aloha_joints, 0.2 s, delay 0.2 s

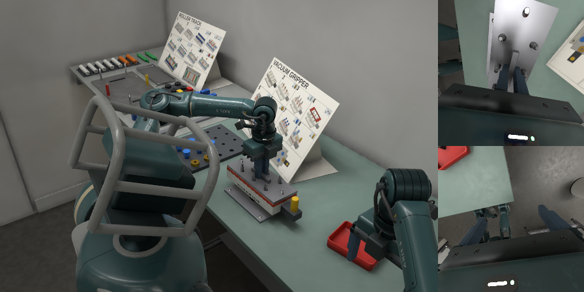R joints 125 58 -88 104 -63 115 -128, 375 -282 200, 0 0 -100, 0 -100 0, 110. L joints 120 37 -109 89 -67 91 -43, 492 193 98, 0 0 -100, 100 0 0, 12. Torso joints 255. Base. Camera -160 -534 821, 48 69 -54, 82 -57 -1
[2.092, 0.653, -1.896, 1.547, -1.163, 1.590, -0.745, 0.11, 2.177, 1.020, -1.538, 1.817, -1.096, 2.008, -2.232, 1.00, 0.255, 0.000, 0.000, 0.000]

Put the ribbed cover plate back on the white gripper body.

[2.096, 0.667, -1.895, 1.563, -1.168, 1.585, -0.733, 0.00, 2.177, 1.020, -1.538, 1.818, -1.096, 2.008, -2.231, 1.00, 0.255, 0.000, 0.000, 0.000]
